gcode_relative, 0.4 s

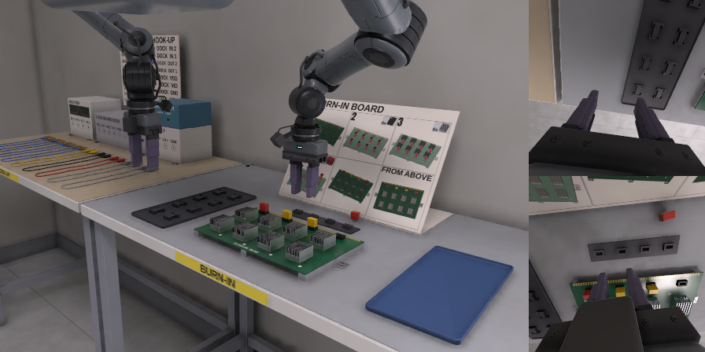R 440 17 78, 0 0 -100, 9 -100 0, 32. L 240 371 123, 0 0 -100, 0 -100 0, 60. Base. Camera -408 -631 403, 71 65 -26, 68 -74 1

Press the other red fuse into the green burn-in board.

T1 G91 G1 X43.9 Y-50.9 Z0.0 A0.0 B0.1 C4.5 S31.9
